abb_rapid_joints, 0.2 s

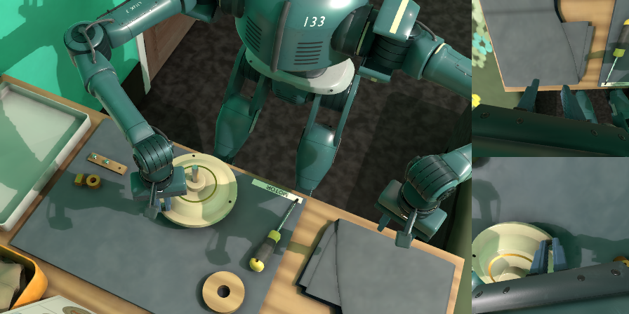R joints 84 29 -92 89 -94 85 -154, 494 -111 74, -1 1 -100, 57 -82 -1, 10. L joints 104 75 -95 110 -83 97 -159, 401 363 191, 0 0 -100, -26 -97 0, 40. Torso joints 330. Base. Camera 938 228 1104, -51 -20 -83, -42 91 4
T_ROB_R: MoveAbsJ [84.4,29.0,-91.6,89.0,-94.4,85.4,-154.3], vmax, fine, tool0;
T_ROB_R: g_MoveTo 9.8;
T_ROB_L: MoveAbsJ [104.1,74.5,-94.5,110.3,-83.1,97.2,-158.8], vmax, fine, tool0;
T_ROB_L: g_MoveTo 40.3;
Set_torso [330.3];
Set_base [0.0,0.0,0.0];

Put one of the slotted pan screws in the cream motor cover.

T_ROB_R: MoveAbsJ [84.4,28.8,-91.7,88.8,-94.5,85.4,-154.3], vmax, fine, tool0;
T_ROB_R: g_MoveTo 0.3;
